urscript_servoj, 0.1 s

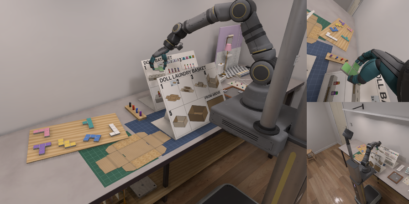R joints -5 27 8 91 34 40 -67, 536 181 253, 0 0 -100, 56 83 0, 42, tips 13 11 104, 18 66 105, 3 67 105. Torso joints 595. Base. Camera -327 908 636, 69 -55 -46, -62 -78 1
servoj([-0.0814, 0.4628, 0.1475, 1.5950, 0.5971, 0.7001, -1.1719])
rq_move(121)
set_thumb([0.013, 0.011, 0.104])
set_index([0.018, 0.066, 0.105])
set_middle([0.003, 0.067, 0.105])
set_torso([0.595])
set_base([0.000, 0.000, 0.0000])

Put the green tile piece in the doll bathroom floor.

servoj([-0.0827, 0.4626, 0.1472, 1.5949, 0.5961, 0.6996, -1.1703])
rq_move(168)
set_thumb([0.014, 0.024, 0.103])
set_index([0.018, 0.057, 0.104])
set_middle([0.003, 0.062, 0.104])
set_base([-0.011, -0.057, 0.0016])
